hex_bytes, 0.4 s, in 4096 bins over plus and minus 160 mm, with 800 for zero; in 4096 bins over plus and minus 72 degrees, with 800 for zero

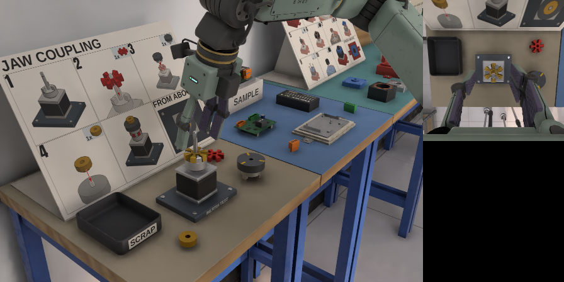R -29 333 697, -22 96 19, 65 0 76, 62. Camera 1322, 0 45 89, 100 1 0

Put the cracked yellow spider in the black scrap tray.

7A880191F8038007F37C4
